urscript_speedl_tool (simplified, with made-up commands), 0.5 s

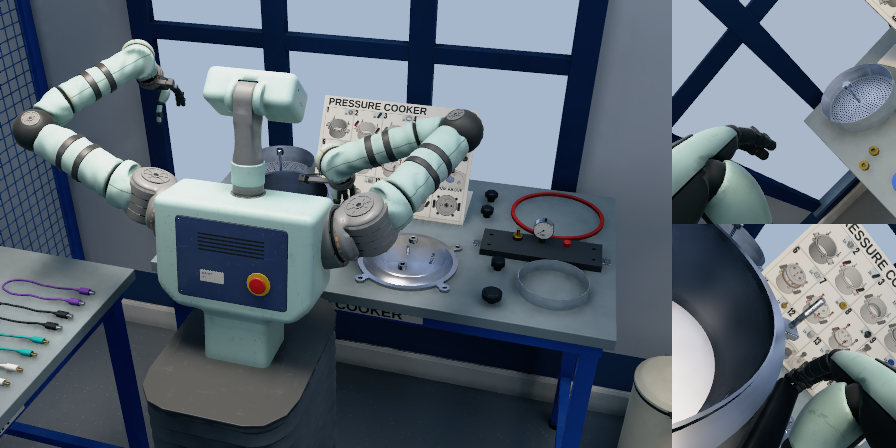R 7 957 1640, 0 100 0, 29 0 96, 81, tips 12 -16 101, 17 90 104, 3 89 106. L -425 781 1822, 0 100 0, -28 0 -96, 81, tips 13 22 97, 17 -100 97, 3 -101 99. Base. Camera 1924, -1 52 85, 100 1 0

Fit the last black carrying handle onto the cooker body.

right: speedl(in_tool([-0.001, 0.000, 0.022, 0.00, 0.00, 0.00]), a=5)
right: rq_move(9)
right: set_thumb([-0.001, 0.010, 0.002])
right: set_index([0.000, 0.000, 0.000])
right: set_middle([-0.001, 0.000, -0.002])
left: speedl(in_tool([0.000, 0.001, 0.000, 0.00, 0.00, 0.00]), a=5)
left: rq_move(0)
left: set_thumb([0.000, 0.000, 0.000])
left: set_index([0.000, 0.000, 0.000])
left: set_middle([0.000, 0.000, 0.000])
set_base([0.000, 0.000, 0.000])
